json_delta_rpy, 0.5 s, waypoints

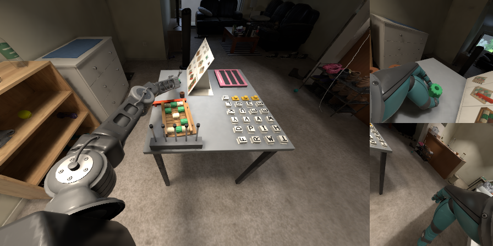R 433 -365 162, 0 0 -100, 100 0 0, 96, tips 15 -12 123, 21 106 124, 4 106 125, -13 107 122. L 559 920 26, 71 38 -59, 47 -88 0, 19, tips 15 -23 125, 15 -70 126, 6 -43 74, -10 -40 66. Base. Head 63 49. Camera 195 70 560, 30 59 -75, 89 -45 0

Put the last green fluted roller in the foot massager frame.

{"right": {"position": {"x": 0.6, "y": -0.4, "z": -0.8}}, "left": {"position": {"x": 0.1, "y": 0.0, "z": 0.1}, "rotation": {"roll": -0.4, "pitch": 0.6, "yaw": -0.4}, "grip": 0.01, "thumb": {"thumb_x": 1.1, "thumb_y": -16.1, "thumb_z": -3.4}, "index": {"index_x": 2.0, "index_y": 14.3, "index_z": -3.6}, "middle": {"middle_x": 0.1, "middle_y": -0.1, "middle_z": -5.4}, "ring": {"ring_x": 0.0, "ring_y": -0.1, "ring_z": -5.4}}, "head": {"pan": -0.1, "tilt": 0.0}}
